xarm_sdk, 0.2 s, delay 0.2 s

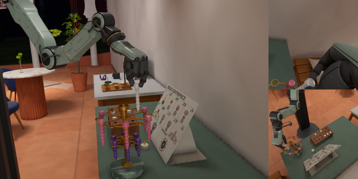R 578 -481 391, 1 -1 -100, 70 -72 2, 8, tips 20 37 148, 21 74 150, 8 53 77, -13 51 69. Camera 400 -1418 594, 17 96 -23, 98 -19 -5
arm.set_servo_cartesian([578.5, -480.5, 391.0, 179.0, 0.0, 44.2])
arm.set_gripper_position(59)
arm.move_thumb(19.7, 36.7, 148.4)
arm.move_index(20.9, 74.3, 149.7)
arm.move_middle(8.4, 53.2, 77.4)
arm.move_ring(-13.4, 50.9, 68.9)

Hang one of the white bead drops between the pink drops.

arm.set_servo_cartesian([574.4, -527.8, 370.2, 178.6, 0.1, 44.1])
arm.set_gripper_position(0)
arm.move_thumb(20.4, 41.5, 147.3)
arm.move_index(21.0, 69.4, 148.5)
arm.move_middle(8.4, 53.3, 77.5)
arm.move_ring(-13.4, 51.4, 68.6)
